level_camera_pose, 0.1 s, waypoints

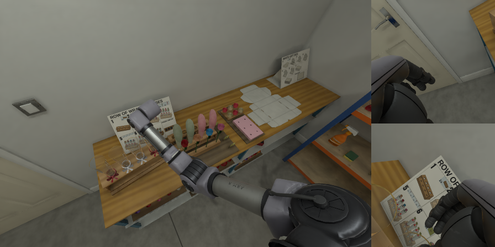R -232 632 455, 6 100 -1, -81 5 59, 23, tips 15 28 124, 22 66 125, 5 66 125, -11 40 66, -27 38 59. L -475 691 -131, 0 100 0, 74 0 -67, 96, tips 15 12 123, 26 -105 124, 5 -106 125, -16 -106 122, -40 -102 103. Base. Head -48 52. Camera 944, 0 79 62, 100 0 0
R442658364506600499419505559023t500500500i500500500m500500500r500500500l500500500 L381673217500600500574500433096t500500500i500500500m500500500r500500500l500500500 B500500500 E500500

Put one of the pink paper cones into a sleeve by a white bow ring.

R442653364506600499419505559023i500499500m500499500
